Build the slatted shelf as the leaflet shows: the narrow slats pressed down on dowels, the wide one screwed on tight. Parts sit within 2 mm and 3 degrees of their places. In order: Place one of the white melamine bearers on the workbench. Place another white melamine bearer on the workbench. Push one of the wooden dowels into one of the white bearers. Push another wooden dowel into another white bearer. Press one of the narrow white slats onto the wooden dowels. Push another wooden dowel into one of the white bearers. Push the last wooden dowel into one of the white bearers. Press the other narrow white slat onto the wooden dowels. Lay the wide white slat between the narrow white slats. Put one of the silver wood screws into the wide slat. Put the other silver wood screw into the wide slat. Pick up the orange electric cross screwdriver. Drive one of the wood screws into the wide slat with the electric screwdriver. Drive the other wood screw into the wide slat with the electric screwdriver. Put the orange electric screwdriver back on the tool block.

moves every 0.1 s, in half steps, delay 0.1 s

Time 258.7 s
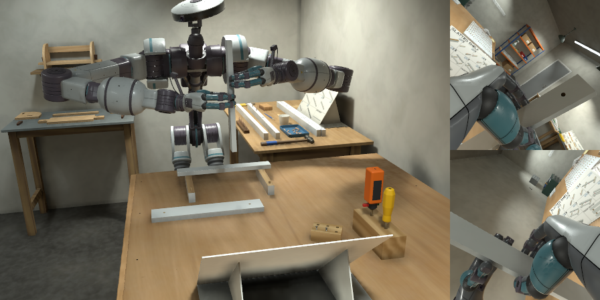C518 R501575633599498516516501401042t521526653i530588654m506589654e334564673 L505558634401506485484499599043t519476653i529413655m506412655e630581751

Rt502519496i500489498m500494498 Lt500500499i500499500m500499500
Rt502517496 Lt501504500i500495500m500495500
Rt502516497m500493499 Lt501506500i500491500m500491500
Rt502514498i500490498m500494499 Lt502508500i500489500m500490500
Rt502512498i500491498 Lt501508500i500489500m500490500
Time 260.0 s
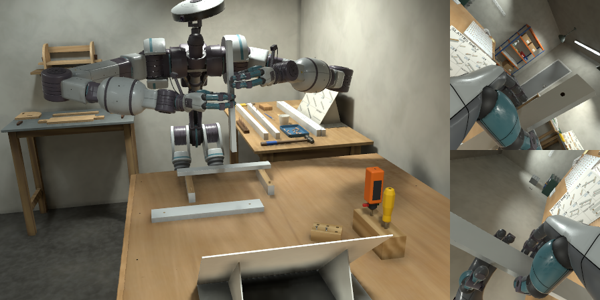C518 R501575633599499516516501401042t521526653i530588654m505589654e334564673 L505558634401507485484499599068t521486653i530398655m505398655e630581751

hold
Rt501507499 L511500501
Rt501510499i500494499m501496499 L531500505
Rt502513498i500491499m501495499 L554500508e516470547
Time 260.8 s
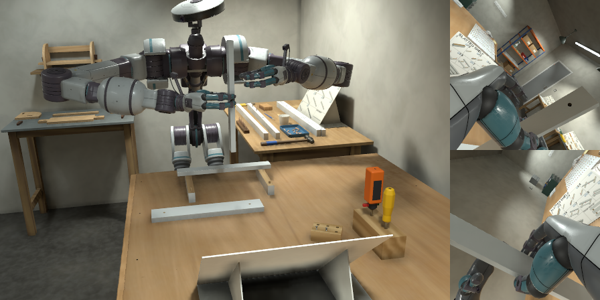C518 R501575634599499517517501401040t521527653i530587655m506589654e334564673 L519558636401507484484499599068t521486653i530398655m505397655e633577762

R497502489498488508500t501506499i500496499e497480501 L586506514498502499500
R498504487498486508500t501506499i500497499e499486502 L581510514497504496500
R498504487497482510500 L584514513495508493500
R497506485495480513500t501508499i500496500 L586516516489512487500
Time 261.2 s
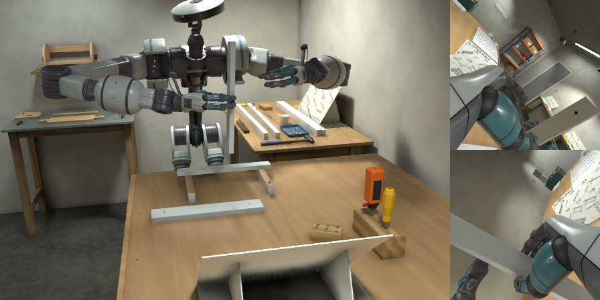C518 R500576632597503525525501403041t521526653i530588654m506588654e333561673 L537559639401508485485500599068t521486653i529398655m505397655e634578775

R495520484497480519500t501510498i500494499 L578534514486518484500e493544517
R496516482496478520500t502512498i500493499m500496499 L568538509481520481500e487568495
R496520482497478523500t502510498 L559548504480522478500
R498522483496480525500i500494499e515476488 L555550502481522476500
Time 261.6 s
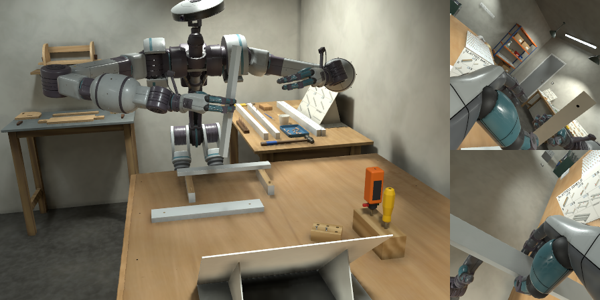C518 R499579630591515539539502408041t521527653i530587654m506589654e334561672 L553565642402518494496511599069t521486653i529398655m506397655e633585779

R499522486495482527500t501509499i500495499m500497499 L551548502481522476500
R499528488497484528500t501508499 L547548505481524476500
R498528490497488530500 L546550506481524476500
R500524491495490531500 L549546506481522476500
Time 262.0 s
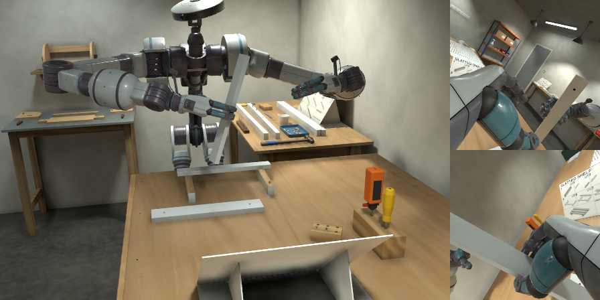C518 R499585627581532550550508414041t521527653i530587655m506588654e338555669 L565575643406533505514525596069t521486653i529398655m506397655e630594774

R501522494495490531500 L551546507482522475500
R502526496495492531500t501508499 L551546507482522475500
R503526499494492533500i500496499e542420484 L550546504482522475500
R503526499494494533500 L551550502482522475500
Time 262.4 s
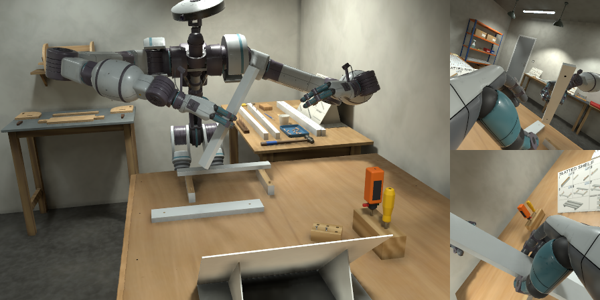C518 R498591626568549554553517417041t521527653i530587654m506588654e344542666 L576585645414550513533534588069t521486653i529398655m506397655e627599768

R504528502492496532500 L547550505482524475500
R504528505491498534500 L539548507481524476500
R506528506491500534500e564408495 L529546509482522475500
R505530507489500533500 L520548513482522475500e501498485
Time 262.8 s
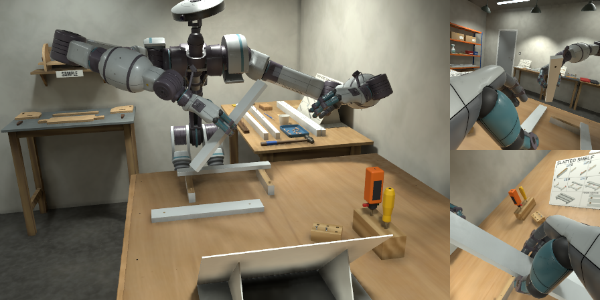C518 R498599626553566553551525418041t521527653i530588654m506589654e354527663 L586596647426565517552539576069t521486653i529398655m506397655e625602762

R504534509488500532500e563432497 L510548519482522475500
R504532509488502532500e558446497 L499550522481522476500
R506532510487504529500e559452495 L489552521481522476500
R505534512485504528500e561458496 L485556519481522476500
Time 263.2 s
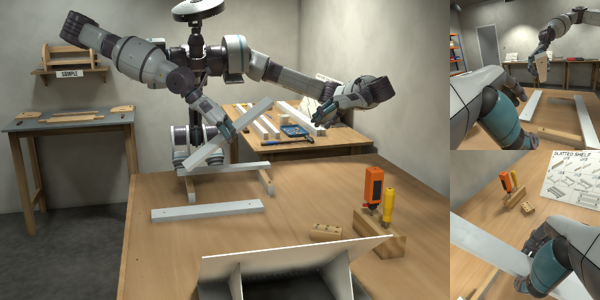C518 R499606627537580548544530415041t521527653i530588654m506589654e366512663 L590606650441579517569538561069t521486653i529398655m506397655e626602761

R508532511482506529500e561462496 L485552519479522475500
R506538514482508529500e561476492 L483556523481522476500
R509534514481508526500e557482492 L483552523481520476500
R507538517481508524500e554494488 L484552521481520476500
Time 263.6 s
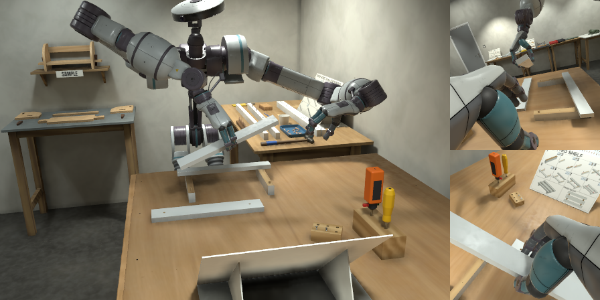C518 R499614629522590537534529410041t522527653i530588654m506589654e378506661 L587619654458590513584533544069t521486653i529398655m506397655e626603763

R504546522479508523500e550510483 L484554521481522476500
R507544522475510521500e547520480 L486552522480522478500
R504548522475512518500e545534474 L485560524482520479500
R505550525474514515500 L484566521485516481500
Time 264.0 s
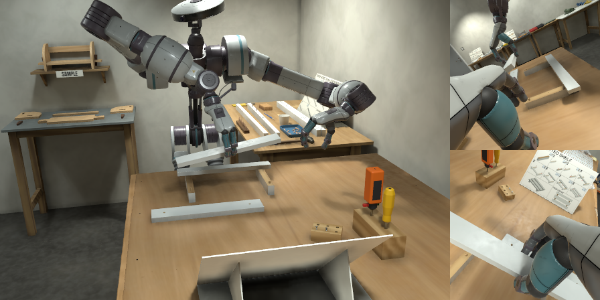C518 R499623632509597522524519405041t522527653i530588654m506589654e389507658 L585631658475597505594523526069t521486653i529398655m506397655e626603768

R506556523476512510500 L487566516489512487500
R507572522480510508500 L495564509494508494500
R504576514486508506500 L501550503
R502572505e521574473 L500538500
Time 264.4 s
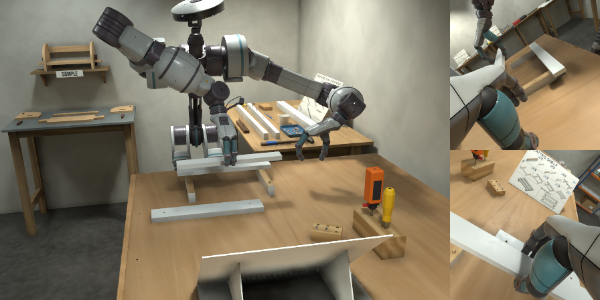C518 R500635636502600505514505401041t522527653i530588654m506589654e400514653 L583644662485599498598515516069t521486653i530398655m506397655e626605772

R500562500497500501500e495580475 L499526502
R497552501
R499540502
R502528501
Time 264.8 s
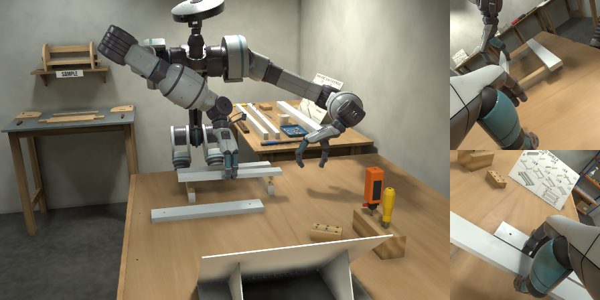C518 R500649636500600502512502401041t522527653i530588654m506589654e402528648 L583650662485599498598515515069t521486653i530398655m506397655e625608773

R502520501
R501508498
hold
hold
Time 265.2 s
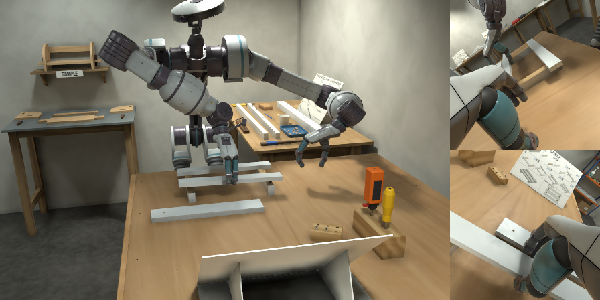C518 R500653636500600501513501401041t522527653i530588654m506589654e403532647 L583650662485599498598515515069t521486653i530398655m506397655e625608773

hold
L500500500
R500500500
R501508503499498497500
R500514504
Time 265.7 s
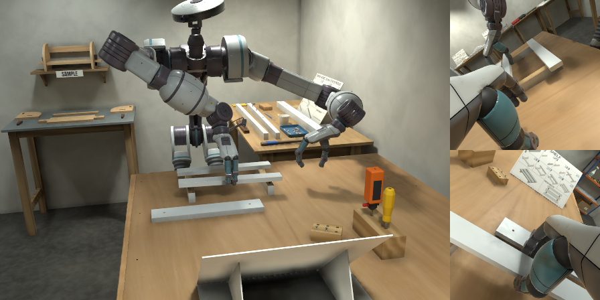C518 R500653636500600501513501401041t522527653i530588654m506589654e403532647 L583650662485599498598515515069t521486653i529398655m506397655e625608773

R499512506501498498500
hold
R500498500t499508498i500494499
hold
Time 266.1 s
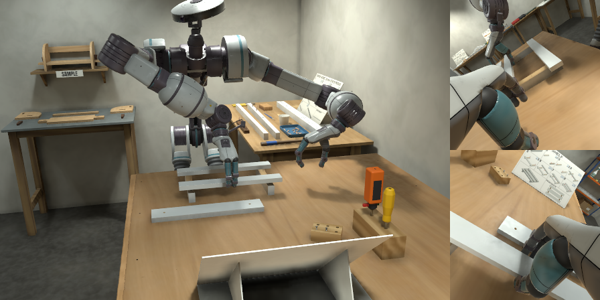C518 R500656637502600502514501401041t522527653i530588654m506589654e402535647 L583650662485599498598515515069t521486653i530398655m506397655e625608773

hold
Rt500510499m500496499
Rt501512498i500493499
R501498498
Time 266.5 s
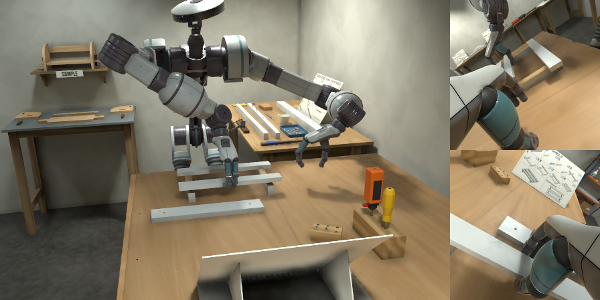C518 R500656637502600502514501401041t521527653i530587654m506589654e402534647 L583650662485599498598515515069t521486653i529398655m506397655e625608773

Rt501510498
R500498500t501509499i500494499
Rt501508499
Rt501507499i500495499m500497499
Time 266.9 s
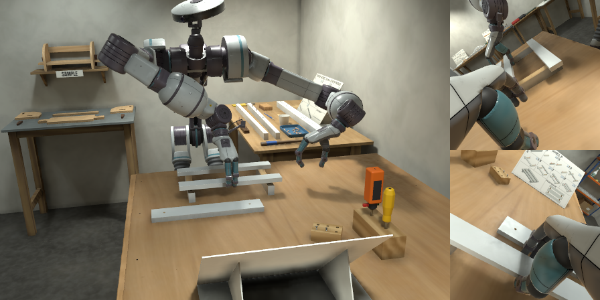C518 R500656636502600502514501401041t521527653i530587655m506588654e402534647 L583650662485599498598515515069t521486653i530398655m506397655e625608773

R500498500498500499500t500506499i500496499
R500498500496502498500m500498500e506496501
Rt500506499i500497499
R502498501
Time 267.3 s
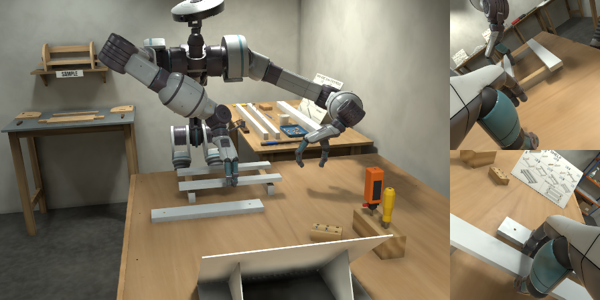C518 R500655636503600500513500401041t521526653i530587654m506589654e402534647 L583650662485599498598515515069t521486653i529398655m506397655e625608773

Rt500507499
hold
Rt501508499i499495499m500497499
hold
Rt501507499
hold
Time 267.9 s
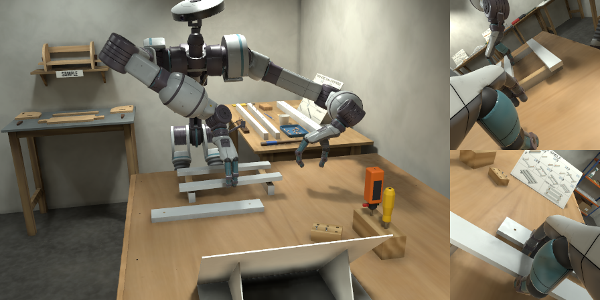C518 R500656637503600500513500401041t521527653i529588654m505589655e403534647 L583650662485599498598515515069t521486653i529398655m506397655e625607773

hold
R500496500501502503500
R502496501500502504500
R502496501500500504500
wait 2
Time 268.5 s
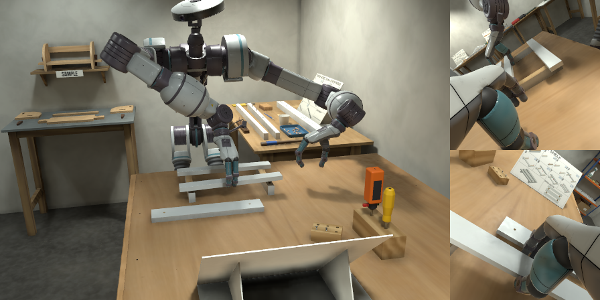C518 R501655637500600500513500401041t521527653i529588654m505589655e405533647 L583650662485599498598515515069t521486653i530398655m506397655e625607773

hold
R497500501499502502500
hold
R498502499499500502500
hold
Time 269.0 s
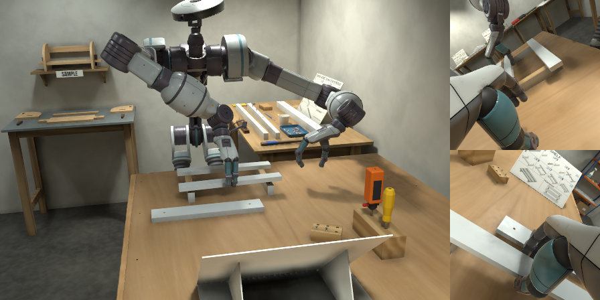C518 R500656637499600500512500401041t521527653i529588654m505589655e405533647 L583650662485599498598515515069t521486653i530398655m506397655e625607773

R500498500
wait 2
R499498502
R499500502
hold
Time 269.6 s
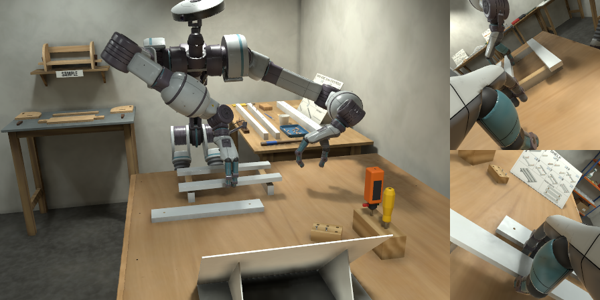C518 R500656637499600500513500401041t521527653i529588654m505589655e405534647 L583650662485599498598515515069t521486653i529398655m506397655e625607773

hold
hold
R500500500501500503500
R500502500500500504500
R502504501e504508497
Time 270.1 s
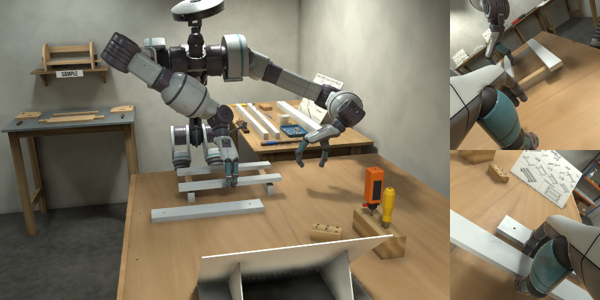C518 R500656637499600500513500401041t521527653i529588654m505589655e406534647 L583650662485599498598515515069t521486653i529398655m506397655e625607773

R501504503e493520496
R499504502e484528496
R499502502m501496499e486524497
Rt501509499 L499504502501500498500
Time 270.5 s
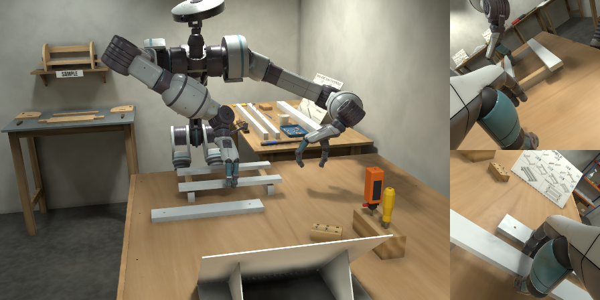C518 R500657637497600500513500401041t521527653i529588654m505589655e405537646 L583649662485599498598515515069t521486653i529398655m506397655e625607773

hold
Rt500508499
hold
Rt500507499m500496499
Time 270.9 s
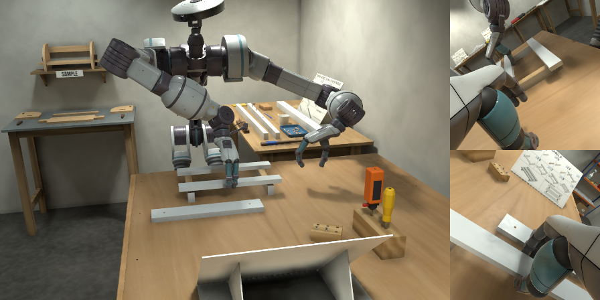C518 R500657637497600500513500401041t521527653i529588654m506589655e404539646 L583650662485599498598515515069t521486653i530398655m506397655e625607773

R502500501t500506499
hold
Ri500496500
R502500501t501506499
Rt501507499
Rt501506499m500497499
Rt501505499
Rt501504499i501497499
Rm500498499
R502500501t501506499
R504500502t501509499i500495499m500497499
